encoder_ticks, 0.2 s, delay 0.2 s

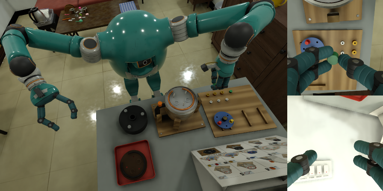R joints 103 131 -59 129 119 -36 -89, 478 -323 322, 75 39 -54, -46 89 0, 50, tips 0 -34 146, 12 33 147, -12 33 147. L joints 131 91 -75 114 -64 103 -132, 424 279 252, -1 1 -100, -99 13 1, 7, tips 0 12 145, 12 -11 146, -12 -12 146. Torso joints 375. Base. Camera 745 -34 784, -54 1 -84, 19 97 -11
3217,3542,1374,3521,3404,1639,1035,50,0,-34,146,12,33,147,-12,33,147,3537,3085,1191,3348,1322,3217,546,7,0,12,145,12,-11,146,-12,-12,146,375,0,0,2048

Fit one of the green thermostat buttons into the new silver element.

3217,3541,1373,3521,3405,1640,1034,50,0,-34,146,12,33,147,-12,33,147,3567,2879,1194,3316,1328,3172,571,0,0,10,144,12,-9,145,-12,-9,145,375,0,0,2048
